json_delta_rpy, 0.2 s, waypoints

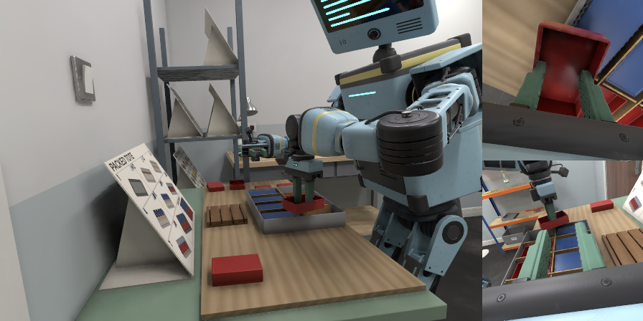R 449 -155 192, -4 100 0, 100 4 0, 31. L 376 159 94, 0 0 -100, 35 -94 0, 40. Base. Camera 610 909 344, -8 -98 -16, -99 9 -5

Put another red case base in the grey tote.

{"right": {"rotation": {"roll": -0.3, "pitch": -0.5, "yaw": 0.7}}, "left": {"position": {"x": -45.1, "y": -21.3, "z": -3.0}, "rotation": {"roll": -0.1, "pitch": 0.5, "yaw": -15.1}, "grip": 0.41}, "base": {"forward": 0.0, "left": 0.3, "turn_left": 0.0}}
